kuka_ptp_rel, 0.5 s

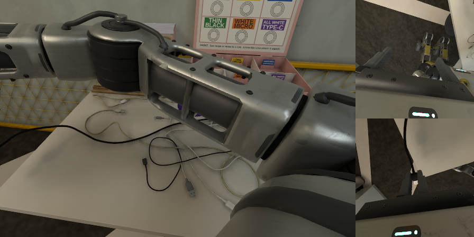R joints 96 -10 -86 56 -94 91 126, 499 110 91, 14 2 -99, -86 -50 -13, 14. L joints 19 146 14 91 152 -115 14, 234 330 412, 0 0 -100, 0 -100 0, 110. Torso joints 234. Base. Head -40 42. Camera 104 -54 364, 57 -48 -67, -64 -77 0

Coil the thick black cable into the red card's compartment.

R: PTP_REL {A1 -6.51, A2 -4.88, A3 -2.15, A4 -14.45, A5 1.06, A6 -1.43, A7 -5.79}
R: GRIP(0.0)
